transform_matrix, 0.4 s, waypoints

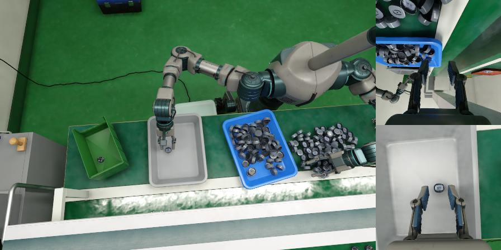R 260 -621 65, 47 -5 -88, -11 -99 0, 40. L 459 -34 119, 6 -64 -76, 100 9 0, 40. Base. Camera 513 -568 1079, -31 5 -95, 15 99 0
right matrix: 0.877 -0.108 0.469 0.260 -0.096 -0.994 -0.050 -0.621 0.471 -0.001 -0.882 0.065; gripper: 0.040
left matrix: -0.068 0.996 0.058 0.459 0.762 0.090 -0.642 -0.034 -0.644 0.001 -0.765 0.119; gripper: 0.040
base: 0.000 0.000 0.000

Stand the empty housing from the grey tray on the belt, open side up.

right matrix: 0.879 -0.105 0.466 0.260 -0.093 -0.994 -0.051 -0.621 0.469 0.001 -0.883 0.058
left matrix: -0.068 0.996 0.057 0.459 0.761 0.089 -0.643 -0.034 -0.646 0.000 -0.764 0.119
